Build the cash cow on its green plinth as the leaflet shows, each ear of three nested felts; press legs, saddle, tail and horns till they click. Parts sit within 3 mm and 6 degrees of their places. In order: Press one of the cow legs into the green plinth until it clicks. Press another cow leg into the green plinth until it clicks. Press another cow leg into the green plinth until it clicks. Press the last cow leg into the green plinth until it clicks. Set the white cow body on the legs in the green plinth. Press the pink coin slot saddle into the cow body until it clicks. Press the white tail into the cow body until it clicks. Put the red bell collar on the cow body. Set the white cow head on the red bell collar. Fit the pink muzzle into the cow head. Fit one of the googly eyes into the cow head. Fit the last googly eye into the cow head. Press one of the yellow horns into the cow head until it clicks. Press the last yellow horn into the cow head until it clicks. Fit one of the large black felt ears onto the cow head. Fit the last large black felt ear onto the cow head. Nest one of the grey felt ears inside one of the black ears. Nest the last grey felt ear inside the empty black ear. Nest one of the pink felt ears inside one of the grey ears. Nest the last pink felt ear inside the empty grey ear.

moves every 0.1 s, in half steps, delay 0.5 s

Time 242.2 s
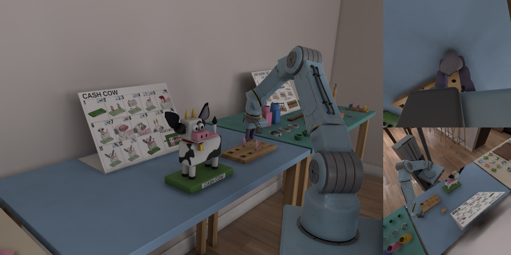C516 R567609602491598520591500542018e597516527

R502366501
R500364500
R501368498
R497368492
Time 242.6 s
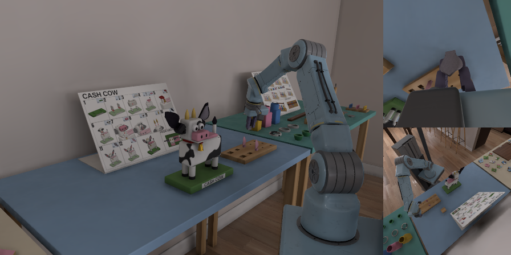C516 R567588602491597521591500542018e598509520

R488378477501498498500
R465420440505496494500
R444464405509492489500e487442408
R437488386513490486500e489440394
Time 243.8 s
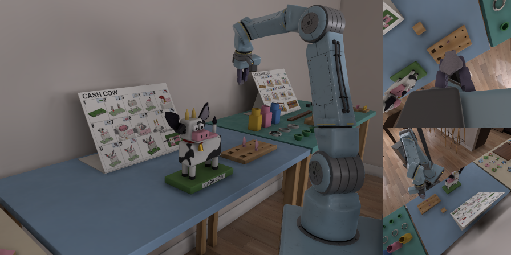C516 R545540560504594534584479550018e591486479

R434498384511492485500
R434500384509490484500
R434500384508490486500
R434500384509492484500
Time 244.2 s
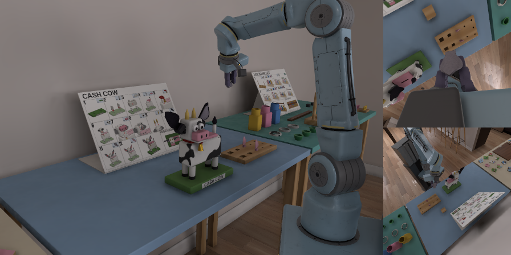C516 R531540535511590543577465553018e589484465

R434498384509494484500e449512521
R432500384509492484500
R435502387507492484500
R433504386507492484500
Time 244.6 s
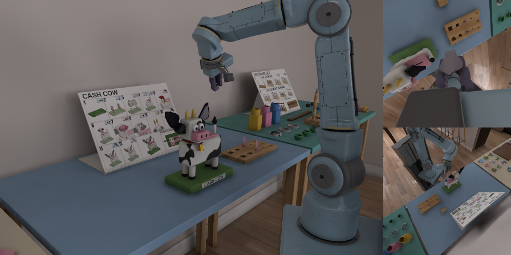C516 R518539513517585550570454555018e586483461

R440514396508494486500
R456546423507496490500
R473576457503496493500
R486584492e459524523
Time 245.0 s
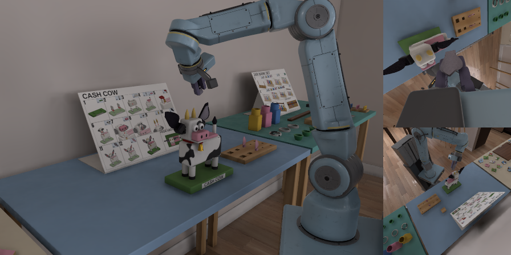C516 R502539484524578558559441554018e572487464

R491574509
R489546524
R486524527
R490508517
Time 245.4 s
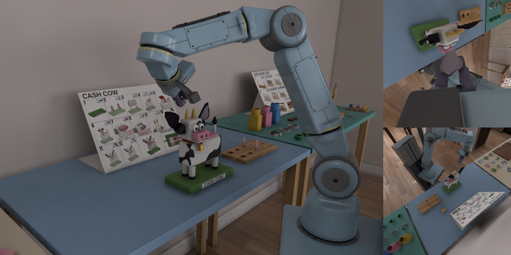C516 R494548470528573562554434553018e556493463

hold
R500498500
hold
hold
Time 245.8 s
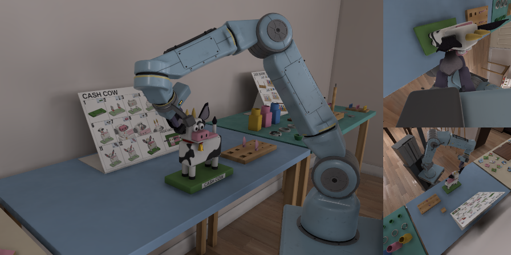C516 R491559474528573562553435554018e551497468

hold
hold
hold
hold
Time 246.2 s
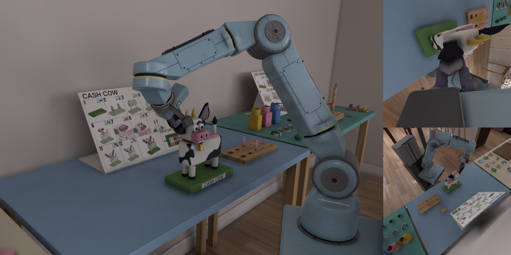C516 R491559474527573562553435554018e550497468

R500506509503500499500
R500512515503498497500
R501512513
R503508508
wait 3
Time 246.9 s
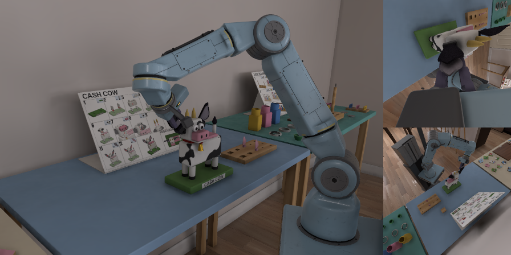C516 R491560476528572563552433553018e550497469

R505506504
R507512508
R506510505
hold
R500500500
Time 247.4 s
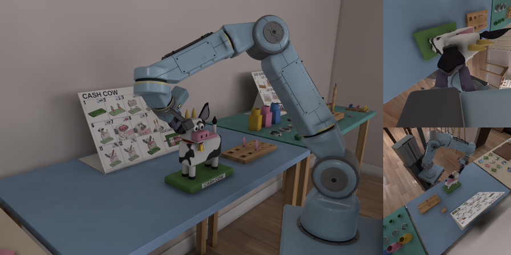C516 R491562477528572563552433553018e550497469

hold
hold
R500500500500500500515
R500500500500500500505
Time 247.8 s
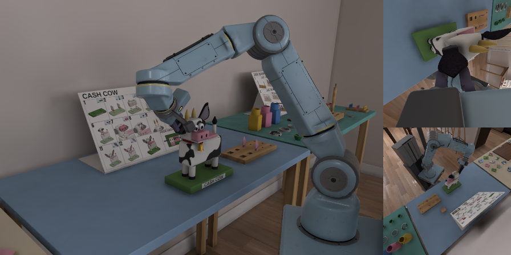C516 R492563478528572564552433553018e551497470

hold
hold
hold
hold
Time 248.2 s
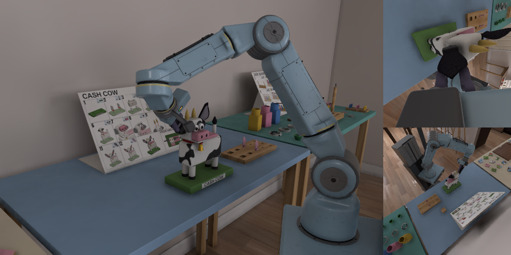C516 R492563478528572563552433553018e550497470

hold
hold
R499500497
R495496496
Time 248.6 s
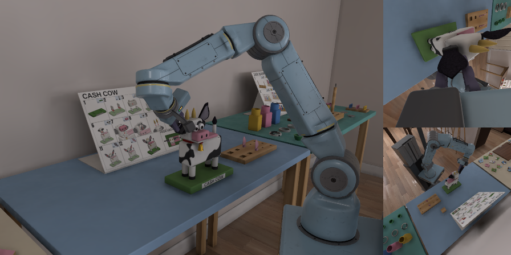C516 R492563478528572563552433553023e550497470

R494494495
R497494497
R501496498499500502488
R504496500496498500500
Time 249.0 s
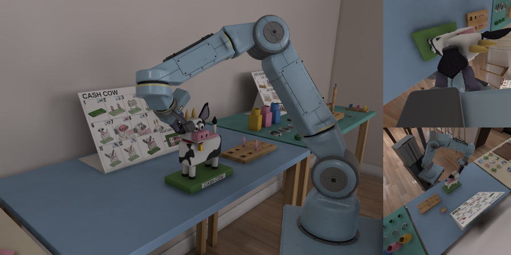C516 R492563477528572563552433553023e550497470

R506496501493496501500
R505498502495498502500
R505502504497500503500
R505508504497500503500
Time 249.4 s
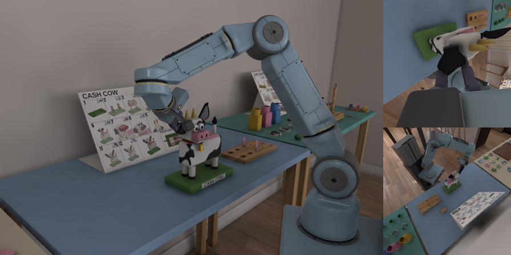C516 R492562477527573563552434554020e550497469

R505506504497500503500
R503504503
hold
hold
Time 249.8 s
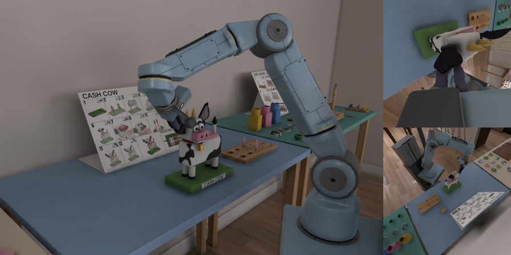C516 R493562477526576560552437557011e553496470

hold
R499496497
R498490490
R497472472
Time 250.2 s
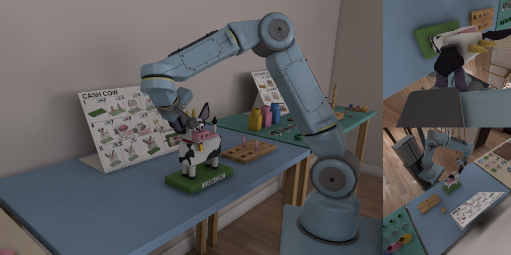C516 R493563478525576560553438558011e554496471

R502456461499500502500e508492482
R518440480496500505500
R535434514493500506500
R554448555491498511500e595458479
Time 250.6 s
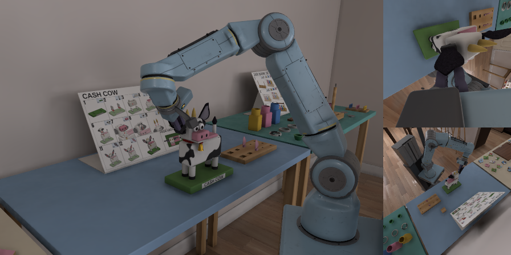C516 R493561476525576559553438558011e554495470

R565470589487498514515e613458474
R574484604487500514500
R574496604487500514500
R573500601486498516500
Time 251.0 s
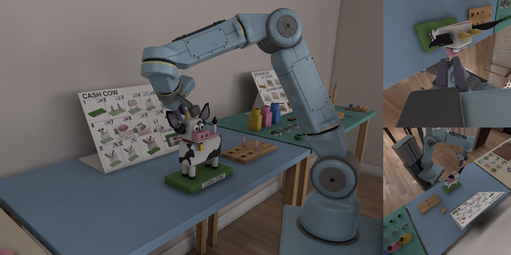C516 R497550474523579557555441559011e562491467

R574500604486498516500
R573500605486500516500
R573500605487500514500
R574500604487498514500
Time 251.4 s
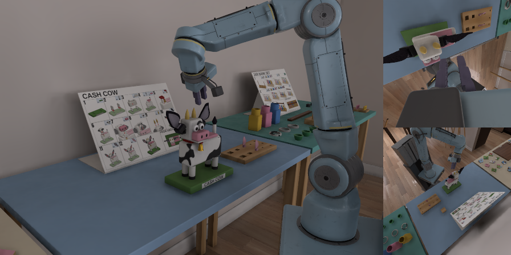C516 R512546495513586549560453565026e584484460

R575500606486500516500
R574500604486500516500
R572504603487498514500
R570518602487498514500
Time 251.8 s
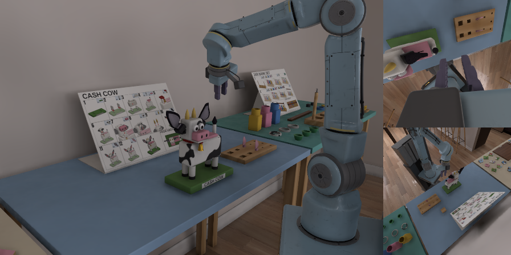C516 R528546518503592539564468570026e594482454

R566538596488500512500
R556572580491500511500
R540600558494500508500
R527618538496500505500e505518572
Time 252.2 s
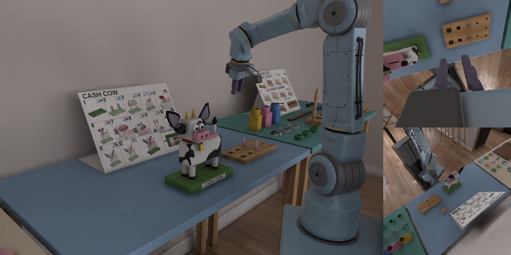C516 R544546541491595529566484573026e595483460

R518628528496500505500
R516626523
R513620519498500504500
R509594515
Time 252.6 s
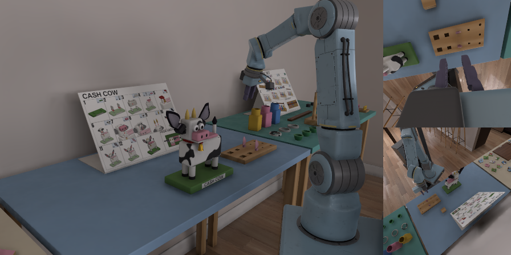C516 R556561559483596522567495574026e594485476

R505564509499500502500
R503532503
hold
hold
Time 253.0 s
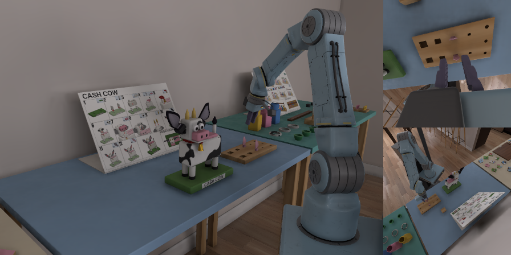C516 R561591565480596519567499574026e595491493

hold
hold
hold
hold
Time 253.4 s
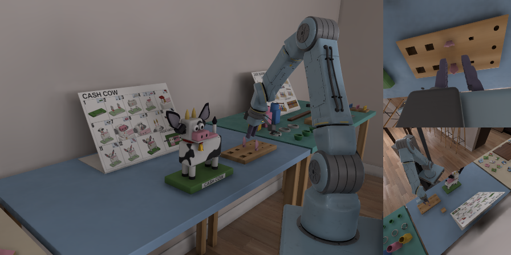C516 R561597566479596519567500574026e595494499

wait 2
R493526506500498500500
R487550509
R486556511
R490544508
R495524506
R501508503
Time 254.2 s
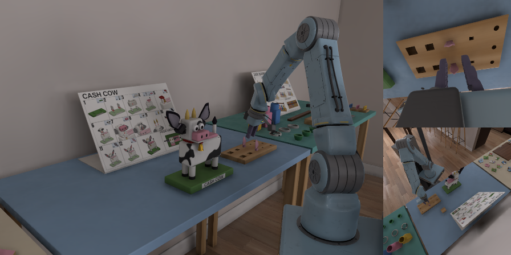C516 R561598566479596519567500575026e594495501

R504500502
hold
hold
R500498500500500500485
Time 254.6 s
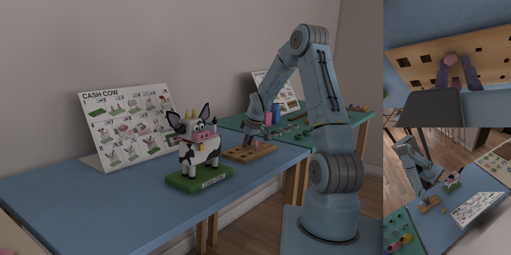C516 R559608568479596518566500575026e592500508

hold
R500500500
hold
R500500500500500500496
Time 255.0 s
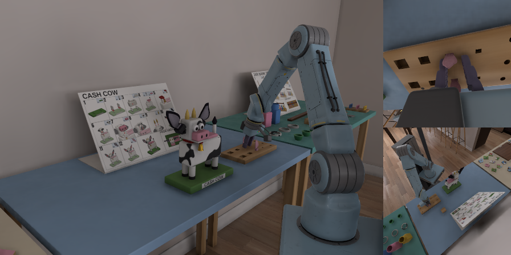C516 R559608569479596519567500575026e593500508

hold
hold
hold
R498468499
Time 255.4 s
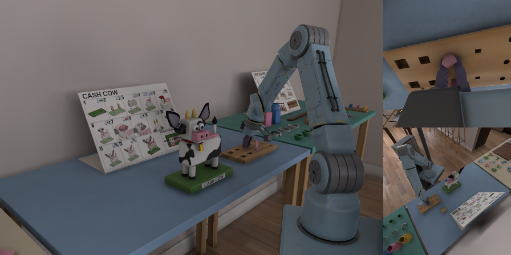C516 R559608569479596519567500575013e593500508

R497434497499500502500
R496404489
R493388486497500503500
R490376482495500502500
R491378481494500504500
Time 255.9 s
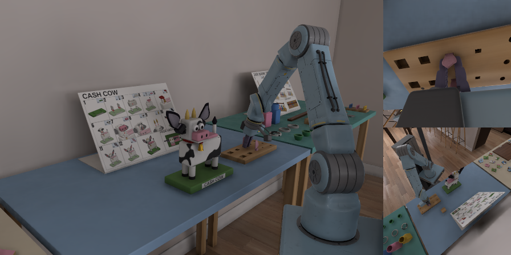C516 R559606569479596518567500575013e593499506

R488378477493500506500
R484384468492500507500
R468402444489502510500
R453426415482502516500
